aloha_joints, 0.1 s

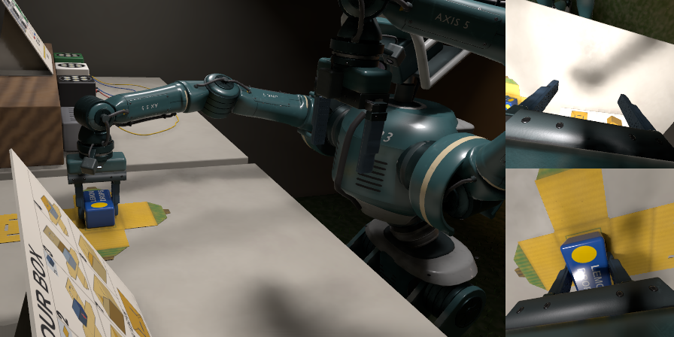R joints 102 7 -118 33 -61 86 -67, 640 -155 18, 0 0 -100, 100 -1 0, 56. L joints -14 138 48 101 142 -100 43, 343 237 273, 0 0 -100, 0 100 0, 110. Torso joints 255. Base. Camera 724 758 474, -40 -84 -36, -91 40 9
[-0.236, 2.408, 0.832, 1.760, 2.470, -1.753, 0.745, 1.00, 1.782, 0.125, -2.065, 0.575, -1.066, 1.506, -1.175, 0.51, 0.255, 0.000, 0.000, 0.000]

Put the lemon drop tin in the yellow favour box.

[-0.236, 2.408, 0.832, 1.760, 2.470, -1.753, 0.745, 1.00, 1.783, 0.124, -2.065, 0.578, -1.066, 1.505, -1.173, 0.64, 0.255, 0.000, 0.000, 0.000]
